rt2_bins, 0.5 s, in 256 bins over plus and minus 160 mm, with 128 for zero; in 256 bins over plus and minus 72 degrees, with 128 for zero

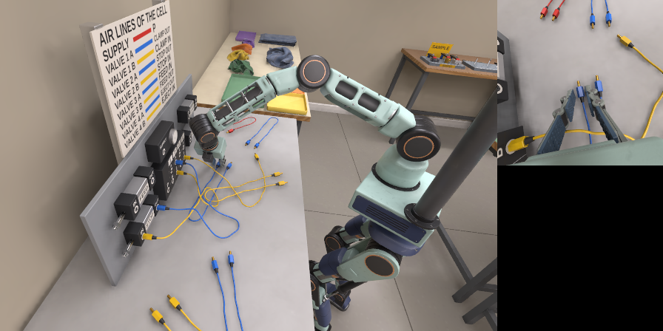R 596 250 28, 24 -47 -85, -88 -47 1, 25. Base. Camera 3 850 692, 46 -63 -62, -76 -64 8

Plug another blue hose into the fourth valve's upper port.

0 128 128 125 128 128 127 208 128 128 128
